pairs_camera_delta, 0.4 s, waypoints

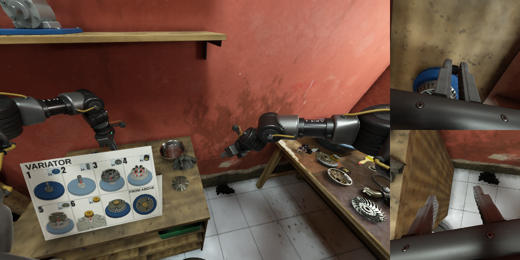R 171 119 678, -26 40 88, 86 -32 40, 55. L -433 102 699, 0 77 63, 31 60 -74, 11. Base. Camera 622, 0 -78 -63

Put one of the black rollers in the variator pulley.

R: position x=+0 y=+0 z=+0 | L: position x=-115 y=+8 z=-19 rotation rx=-0.1 ry=+2.6 rz=+2.6 grip=-11 | base forward=+0 left=+0 turn_left=+0.0
